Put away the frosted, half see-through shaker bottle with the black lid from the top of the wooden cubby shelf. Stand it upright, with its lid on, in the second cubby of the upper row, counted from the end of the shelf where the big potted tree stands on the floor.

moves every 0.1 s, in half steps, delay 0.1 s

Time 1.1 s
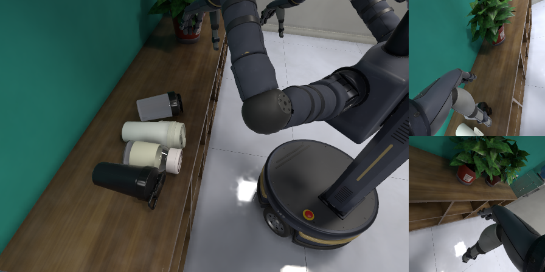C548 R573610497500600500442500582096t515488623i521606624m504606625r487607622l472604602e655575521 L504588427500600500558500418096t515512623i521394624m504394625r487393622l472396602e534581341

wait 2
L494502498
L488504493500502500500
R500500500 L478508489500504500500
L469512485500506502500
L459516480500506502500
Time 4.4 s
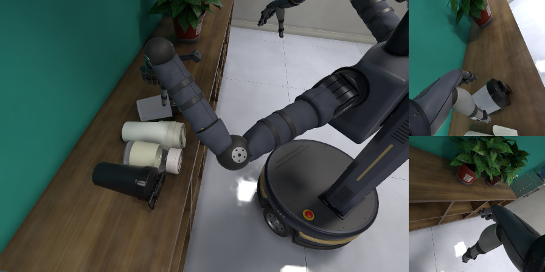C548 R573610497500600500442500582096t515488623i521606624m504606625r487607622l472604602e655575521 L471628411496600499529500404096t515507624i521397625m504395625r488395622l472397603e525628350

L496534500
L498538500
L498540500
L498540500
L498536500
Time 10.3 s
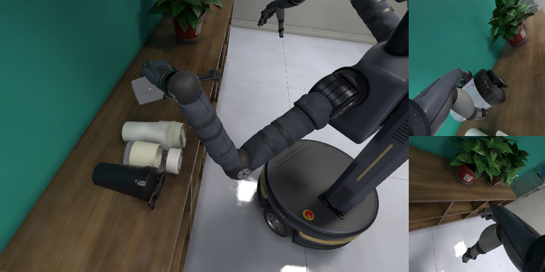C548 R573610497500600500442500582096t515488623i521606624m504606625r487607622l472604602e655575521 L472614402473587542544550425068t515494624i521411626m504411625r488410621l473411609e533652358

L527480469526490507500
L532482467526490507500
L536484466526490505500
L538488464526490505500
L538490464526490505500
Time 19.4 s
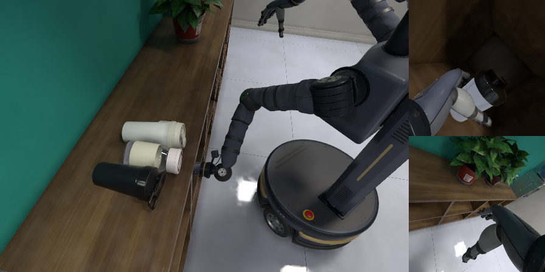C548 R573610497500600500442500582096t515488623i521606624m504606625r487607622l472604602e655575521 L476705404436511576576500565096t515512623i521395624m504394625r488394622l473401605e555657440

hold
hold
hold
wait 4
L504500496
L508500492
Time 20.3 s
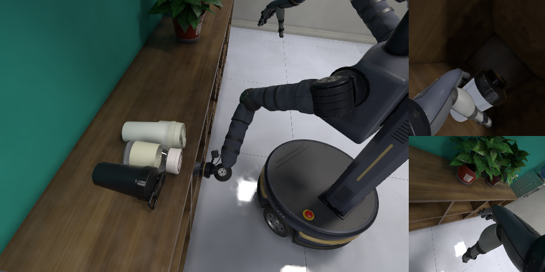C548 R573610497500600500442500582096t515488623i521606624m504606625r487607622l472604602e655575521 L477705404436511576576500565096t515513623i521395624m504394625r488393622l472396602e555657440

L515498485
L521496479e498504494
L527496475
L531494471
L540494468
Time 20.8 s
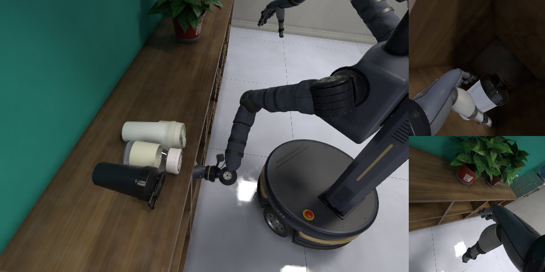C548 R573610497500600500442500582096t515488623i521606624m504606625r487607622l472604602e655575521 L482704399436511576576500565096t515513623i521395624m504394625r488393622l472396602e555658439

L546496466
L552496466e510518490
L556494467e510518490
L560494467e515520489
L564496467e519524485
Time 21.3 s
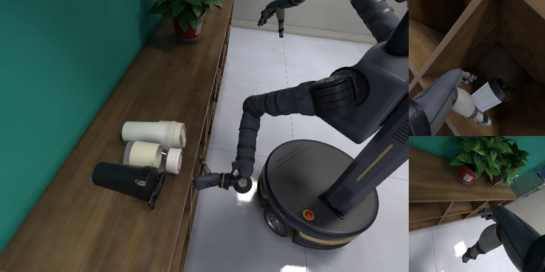C548 R573610498500600500442500582096t515488623i521606624m504606625r487607622l472604602e655575521 L496702390436511576576500565096t515513623i521395624m504394625r488393622l472396602e559663437

L562496467e519524483
L560494467e517524483
L558494469
L555496473e531528483
L549496474e541530484
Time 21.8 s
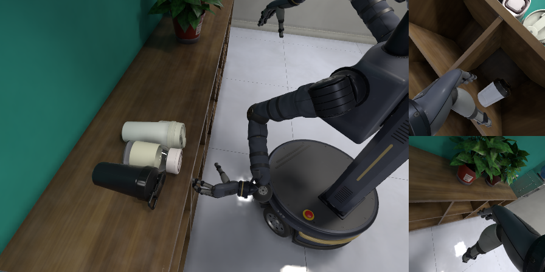C548 R573610497500600500442500582096t515488623i521606624m504606625r487607622l472604602e655575521 L512701381436511576576500565096t515513623i521395624m504394625r488393622l472396602e564670433

L543498474e541528484
L535498478e533522484
L527498481e527518485
L519500487e519512489
L510500490e510508492
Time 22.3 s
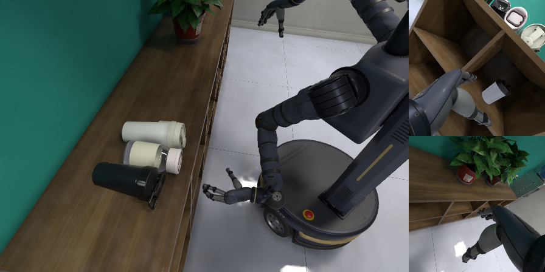C548 R573610497500600500442500582096t515488623i521606624m504606625r487607622l472604602e655575521 L522700374436511576576500565096t515513623i521395624m504394625r488393622l472396602e573676429

hold
L502500498
hold
L500500500
hold
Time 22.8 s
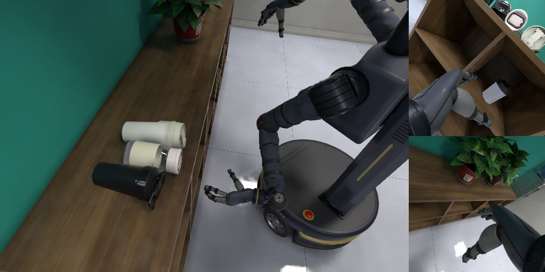C548 R573610497500600500442500582096t515488623i521606624m504606625r487607622l472604602e655575521 L523701373436511576576500565096t515513623i521395624m504394625r488393622l472396602e575677428

hold
hold
hold
hold
hold
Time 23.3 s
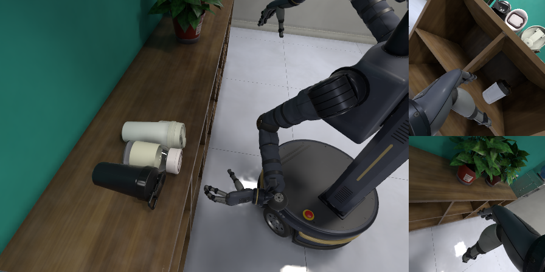C548 R573610497500600500442500582096t515488623i521606624m504606625r487607622l472604602e655575521 L523701374436511576576500565096t515513623i521395624m504394625r488393622l472396602e575677428

hold
hold
hold
hold
hold
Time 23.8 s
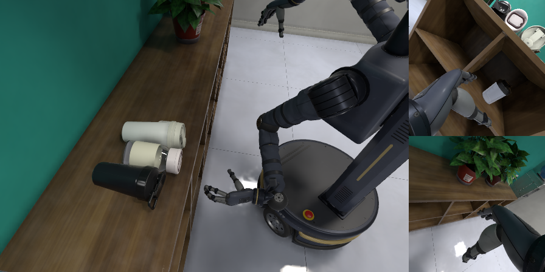C548 R573610497500600500442500582096t515488623i521606624m504606625r487607622l472604602e655575521 L523701374436511576576500565096t515513623i521395624m504394625r488393622l472396602e575677428

done
